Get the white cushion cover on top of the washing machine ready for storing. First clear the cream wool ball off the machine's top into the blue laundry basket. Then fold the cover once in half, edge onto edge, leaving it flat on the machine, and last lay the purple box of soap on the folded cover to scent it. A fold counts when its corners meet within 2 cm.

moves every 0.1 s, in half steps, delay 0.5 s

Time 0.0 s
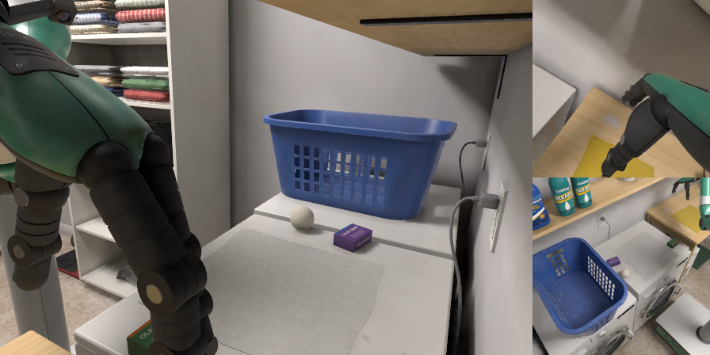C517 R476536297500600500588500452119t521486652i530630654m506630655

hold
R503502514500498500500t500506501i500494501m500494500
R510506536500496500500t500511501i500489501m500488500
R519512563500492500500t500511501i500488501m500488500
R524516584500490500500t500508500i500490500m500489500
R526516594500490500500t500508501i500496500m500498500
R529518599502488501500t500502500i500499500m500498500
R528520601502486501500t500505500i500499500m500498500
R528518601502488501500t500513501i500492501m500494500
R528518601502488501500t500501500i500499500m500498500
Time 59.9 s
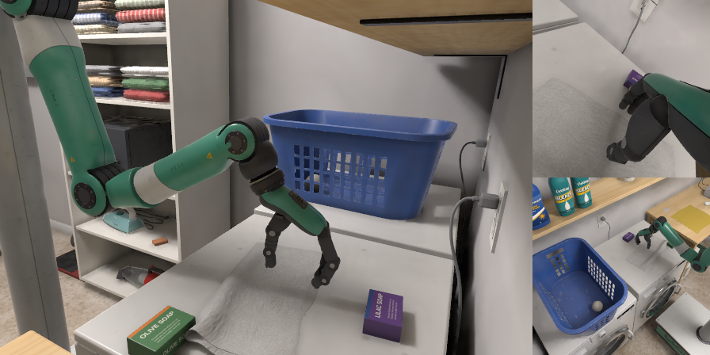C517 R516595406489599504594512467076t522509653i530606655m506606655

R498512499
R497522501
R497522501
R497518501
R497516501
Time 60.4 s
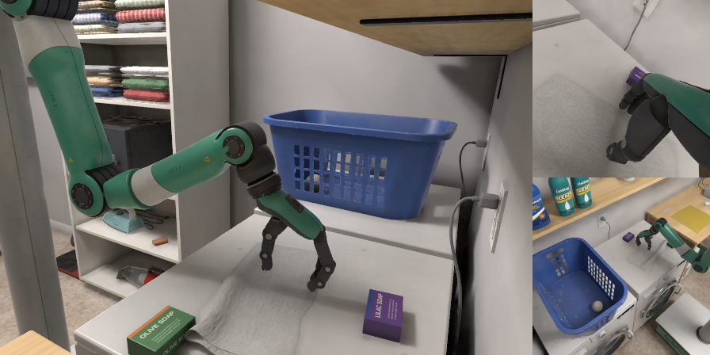C517 R515596406488599504593512467076t522509653i530606655m506606655

R500510500
R504504500
R507504498
R515504495
R522504493
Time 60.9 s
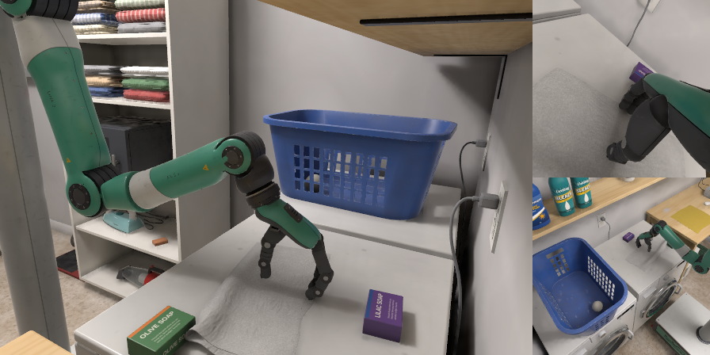C517 R515601406488599504593512467076t522509653i530606655m506606655

R527504491i500502500
R530504490m500501500
R530504488i501503500
R528504489
R520504493i501504500
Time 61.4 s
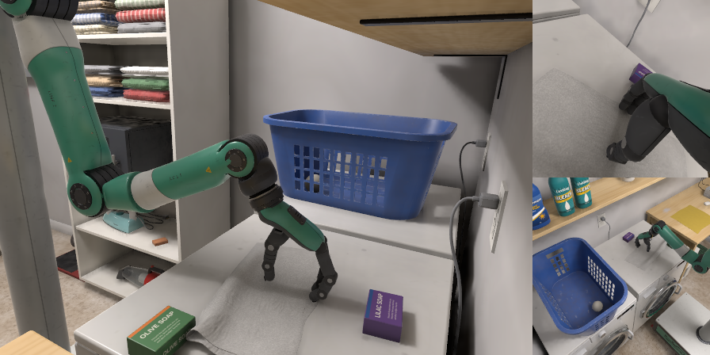C517 R518601405489599504594512467075t522509653i530605655m506606655

R512502496m500502500
R507498498
R503490499i500503500
R503472499m500499500
R506458496i499499500
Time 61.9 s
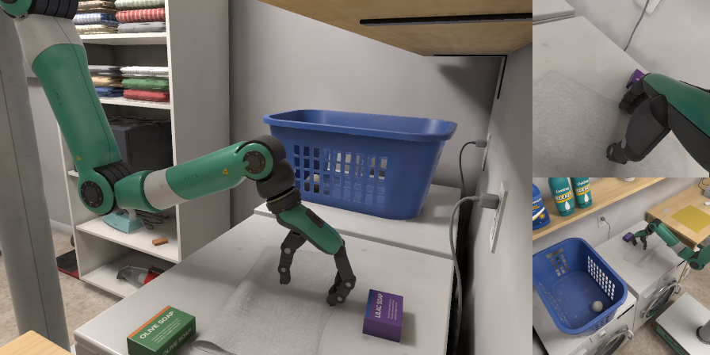C517 R525601402489599504594512467076t522509653i530605655m506606655

R505470498i499498500
hold
Ri500498500
hold
R503498499501500498500
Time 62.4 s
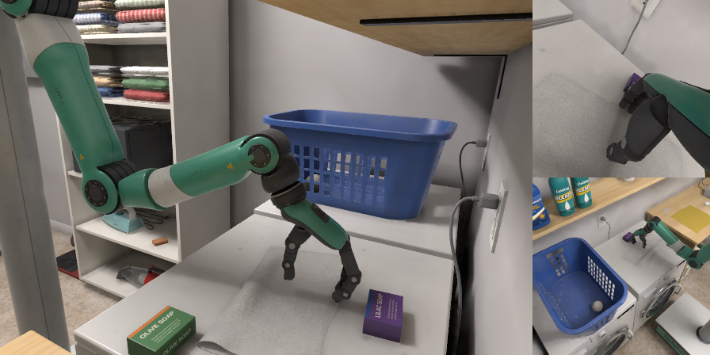C517 R527596402489599504593512467078t522509653i530609655m506607655

R514494490500500496500
R529488481497502492500
R545484472494504487500
R555484468493504485500
R562490466496502488500
R565498465
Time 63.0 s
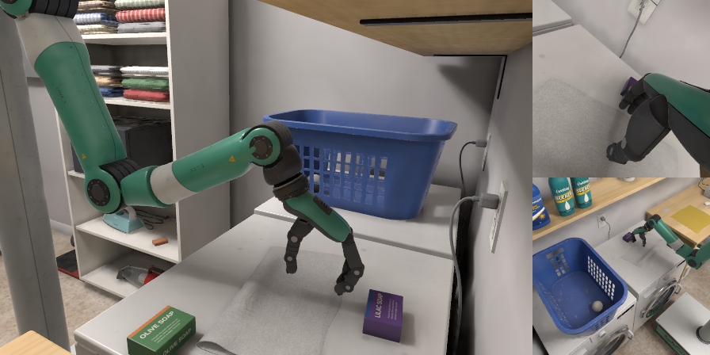C517 R528594401490599504594511467076t522509653i530606655m506606655

R563502464
R559506469499500497500
R546506475
R531504482
R516502491
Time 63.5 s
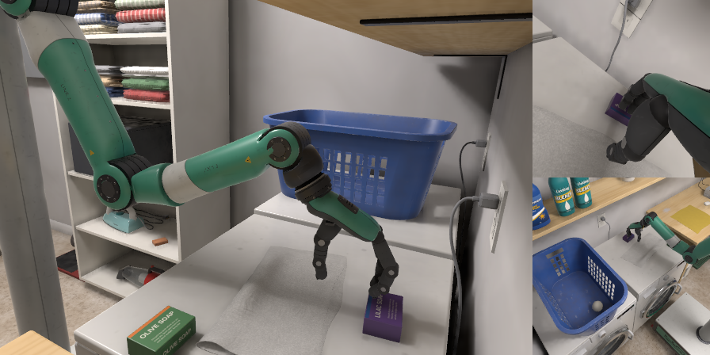C517 R544591392499600501593501464076t522509653i530606655m506606655

hold
hold
hold
R501514498
R503526499
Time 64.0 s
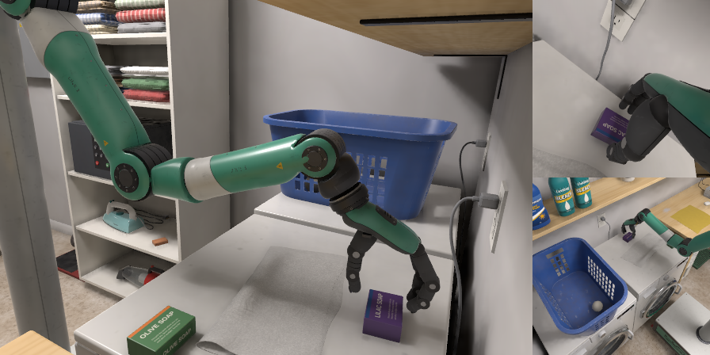C517 R555592386500600500593500464076t522509653i530606655m506606655

R503532499
R501530498
R501528498
R500522500
R500512500
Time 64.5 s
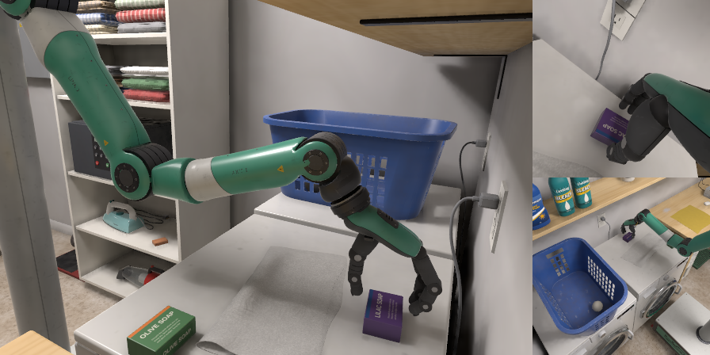C517 R555596386500600500593500464076t522509653i530606655m506606655

hold
hold
hold
hold
Rt500506500i500495500m500494500
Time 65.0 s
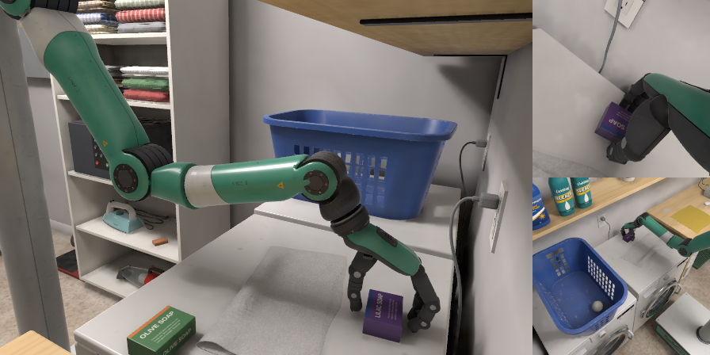C517 R556602385500600500593500464076t522509653i530606655m506606655

Rt500512500i500489500m500489500
Rt500512500i500488500m500488500
Rt499511500i500488500m500488500
Rt500498500i500499500m500499500
Rt500502500i500499500
Rt500508499i500497499m500500499
Rt501511499i500495499m500498499
Rm500497499
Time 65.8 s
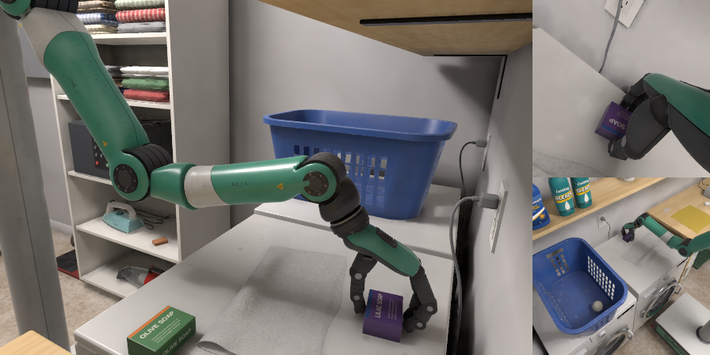C517 R556602385500600500593500464057t522519653i530596655m506596655

Rt501511499i500492499m500494499
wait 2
R497478503
R490460505
R474456512
R457462522
R436478533
R420494540
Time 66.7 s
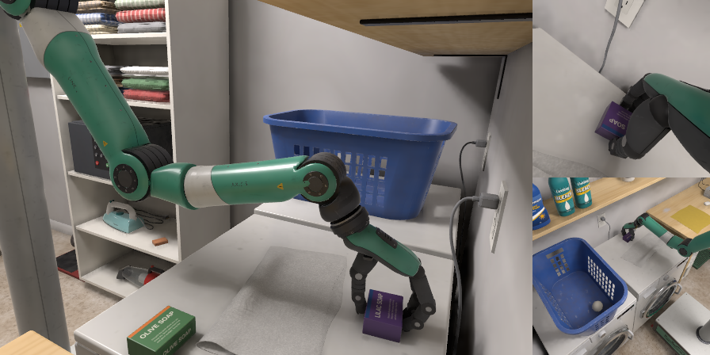C517 R555602385500600500593500464055t522519653i530595654m506595655

R415502543501498503500
R420502542
R430508537501498503500
R443514532
R457518524
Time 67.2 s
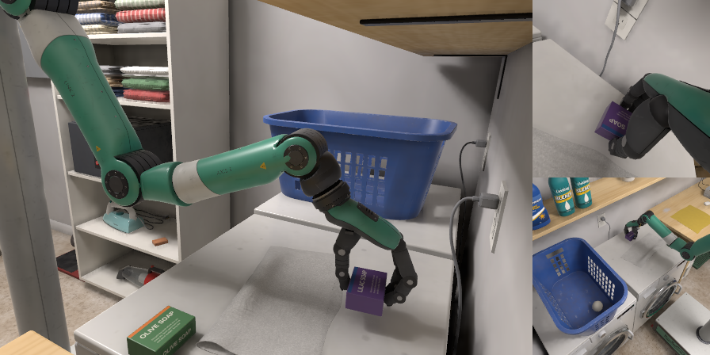C517 R544592391501600500593499464055t522519653i530595654m506595655

R470516516
R484510509
hold
hold
hold
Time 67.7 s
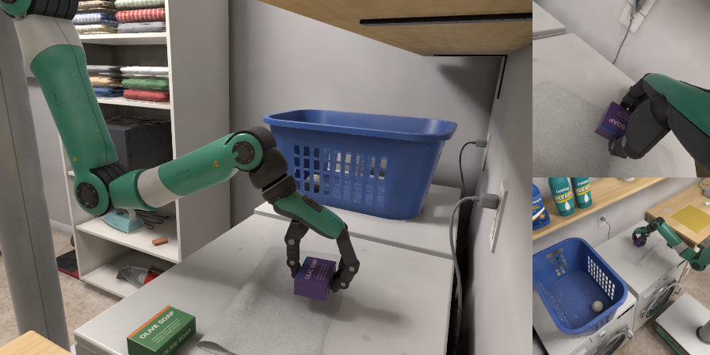C517 R525594401501600500594499465055t522519653i530595654m506595655

R500510500
R500520500
R500520500
R500514500
R500510500
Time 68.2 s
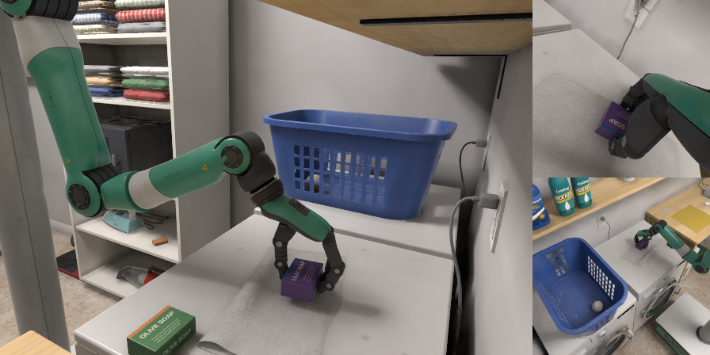C517 R522596403500600500594500465055t522519653i530595654m506595655

R500506500
hold
R500500500
hold
hold
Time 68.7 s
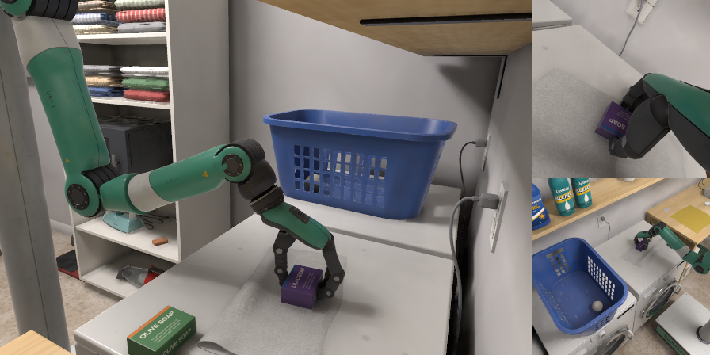C517 R522601403500600500594500465055t522519653i530595654m506595655

Rt500506500i500497500m500498500
Rt500501500i500500501m500499500
Rt500499500i500501500m500501500
Rt500499500i500502500m500502500
Rt500498500i500502500m500503500
Rt500497500i500503500m500503500
Rt500492500i500509500m500509500
Ri500510500m500509500
hold
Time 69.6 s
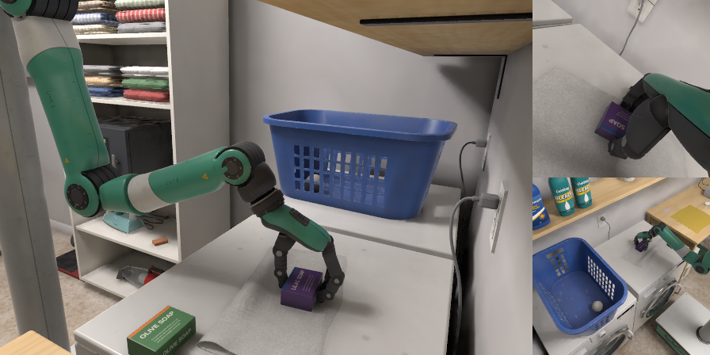C517 R522601403500600500594500465059t522517653i530596655m506596655

hold
hold
hold
hold
hold
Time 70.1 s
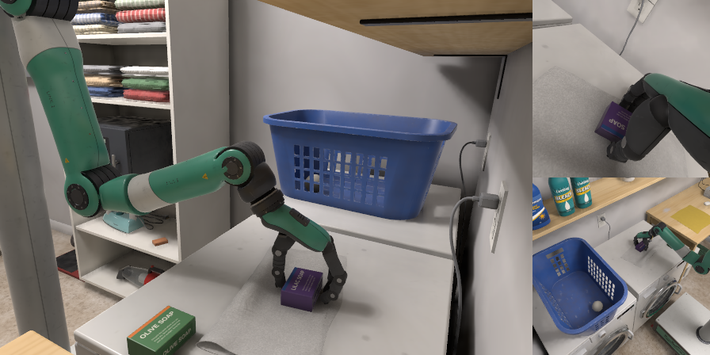C517 R522601403500600500594500465076t522509654i530606655m506606655

R500488500
R500464500
R498442499
R496430499
R484428496500502500500
R465432491499504497500
R441438486498508495500
R422442481496512494500
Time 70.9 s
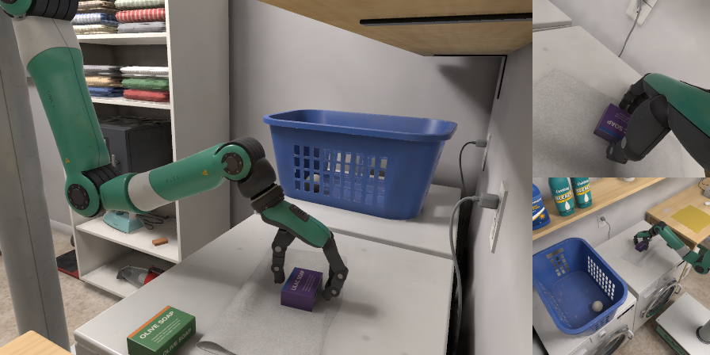C517 R522596403500600500594500465078t522509654i530607655m506607655

R412446477497512492500
R412450479498512493500
R425458482497512497500
R447470486496508499500
R469484492498504499500
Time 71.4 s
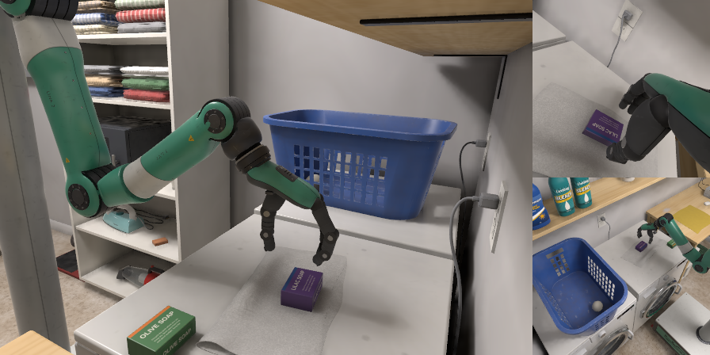C517 R512577400504600498592496461078t522509654i530607655m506607655

R486494497
hold
R500500500
hold
hold
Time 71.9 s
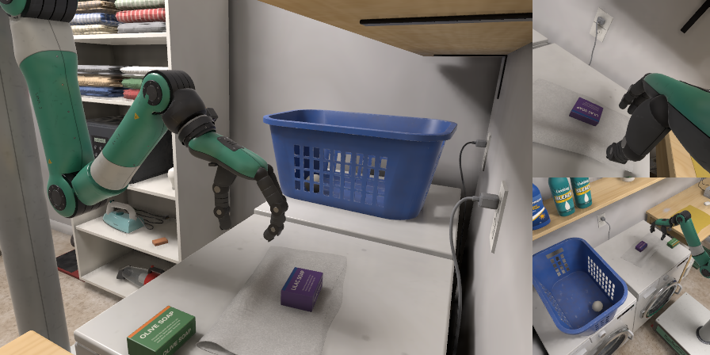C517 R493566396510599495588489453078t522509654i530607655m506607655

hold
hold
hold
hold
hold
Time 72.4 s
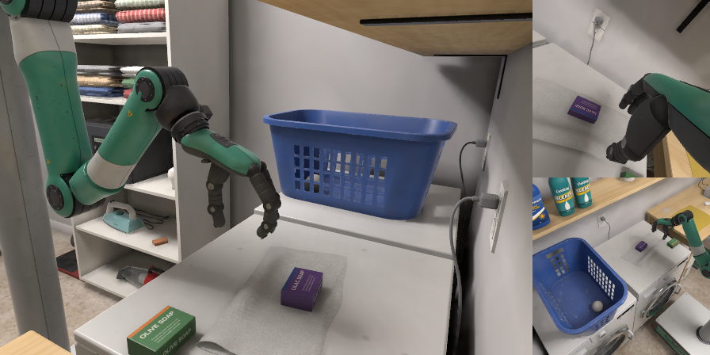C517 R492565395510599495587489453078t522509654i530607655m506607655

hold
hold
hold
hold
hold
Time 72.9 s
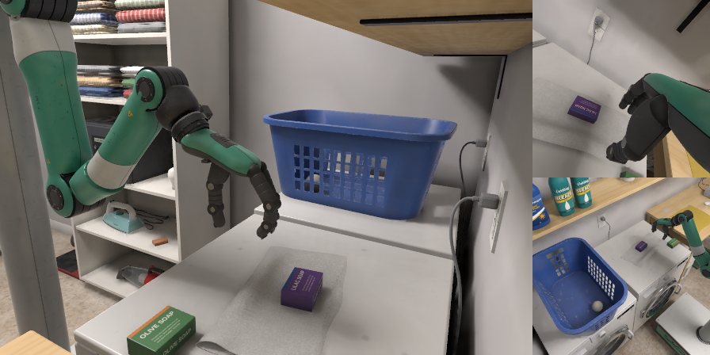C517 R492565395510599495587489453078t522509654i530607655m506607655

hold
hold
hold
hold
hold
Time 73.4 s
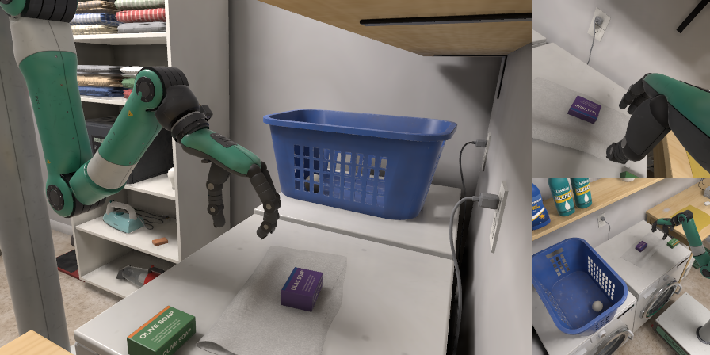C517 R492565395510599495587489453078t522509654i530607655m506607655

done
